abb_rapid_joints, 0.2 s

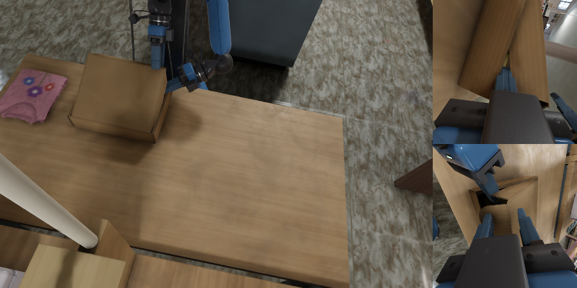R joints -53 3 95 -27 -73 -39, 439 100 155, 59 7 -80, 80 4 59, 46. L joints 18 0 63 77 -71 -23, 470 127 72, 47 -82 -34, 17 -29 94, 0. Torso joints 842. Base. Camera 1125 349 901, -50 0 -87, -17 98 10
T_ROB_R: MoveAbsJ [-52.7,3.4,94.6,-26.5,-72.8,-38.7], vmax, fine, tool0;
T_ROB_R: g_MoveTo 46.0;
T_ROB_L: MoveAbsJ [18.0,0.0,63.1,76.8,-71.2,-22.6], vmax, fine, tool0;
T_ROB_L: g_MoveTo 0.0;
Set_torso [842.2];
Set_base [0.0,0.0,0.0];

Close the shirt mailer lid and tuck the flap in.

T_ROB_R: MoveAbsJ [-51.5,4.7,92.5,-25.5,-73.5,-38.8], vmax, fine, tool0;
T_ROB_R: g_MoveTo 46.5;
T_ROB_L: MoveAbsJ [17.9,0.3,61.9,76.8,-70.5,-23.1], vmax, fine, tool0;
T_ROB_L: g_MoveTo 4.6;
Set_base [0.1,0.0,0.0];
